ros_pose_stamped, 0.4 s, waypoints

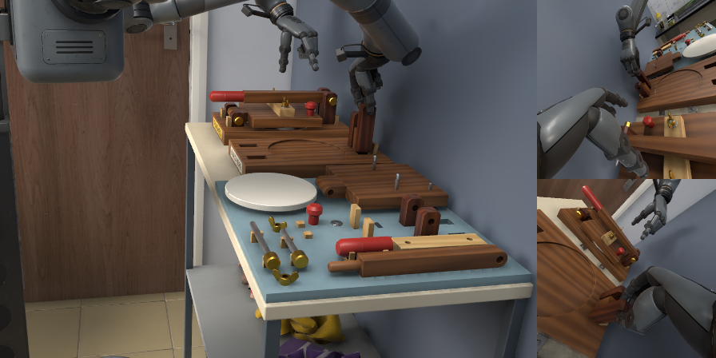R 668 -58 946, 26 -2 -97, 22 98 4, 17, tips 17 29 123, 25 62 125, 6 63 124, -13 42 56. L 651 234 979, 8 -19 -98, -39 90 -21, 71, tips 17 13 122, 29 -106 124, 6 -44 75, -13 -40 67. Base. Camera -91 -1167 1246, 41 85 -34, 91 -41 6
right_pose: {position: {x: 0.6679, y: -0.0577, z: 0.9463}, orientation: {x: 0.111, y: 0.985, z: 0.004, w: 0.130}}
right_gripper: {position: 0.0169}
right_thumb: {thumb_x: 0.0167, thumb_y: 0.0287, thumb_z: 0.1232}
right_index: {index_x: 0.0248, index_y: 0.0616, index_z: 0.1247}
right_middle: {middle_x: 0.0056, middle_y: 0.0626, middle_z: 0.1243}
right_ring: {ring_x: -0.0135, ring_y: 0.0422, ring_z: 0.0565}
left_pose: {position: {x: 0.6512, y: 0.2341, z: 0.9786}, orientation: {x: -0.202, y: 0.974, z: -0.104, w: 0.020}}
left_gripper: {position: 0.0712}
left_thumb: {thumb_x: 0.0169, thumb_y: 0.0130, thumb_z: 0.1218}
left_index: {index_x: 0.0290, index_y: -0.1056, index_z: 0.1236}
left_middle: {middle_x: 0.0056, middle_y: -0.0438, middle_z: 0.0749}
left_ring: {ring_x: -0.0131, ring_y: -0.0399, ring_z: 0.0666}
base: {forward: 0.0000, left: 0.0000, turn_left: 0.000}

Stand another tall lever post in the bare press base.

right_pose: {position: {x: 0.6724, y: -0.0551, z: 0.9428}, orientation: {x: 0.111, y: 0.985, z: 0.004, w: 0.130}}
right_gripper: {position: 0.0023}
right_thumb: {thumb_x: 0.0188, thumb_y: 0.0454, thumb_z: 0.1186}
right_index: {index_x: 0.0238, index_y: 0.0526, index_z: 0.1217}
right_middle: {middle_x: 0.0056, middle_y: 0.0558, middle_z: 0.1215}
right_ring: {ring_x: -0.0134, ring_y: 0.0422, ring_z: 0.0564}
left_pose: {position: {x: 0.6511, y: 0.2341, z: 0.9786}, orientation: {x: -0.202, y: 0.974, z: -0.104, w: 0.020}}
left_gripper: {position: 0.0714}
left_thumb: {thumb_x: 0.0169, thumb_y: 0.0127, thumb_z: 0.1219}
left_index: {index_x: 0.0291, index_y: -0.1057, index_z: 0.1240}
left_middle: {middle_x: 0.0056, middle_y: -0.0441, middle_z: 0.0750}
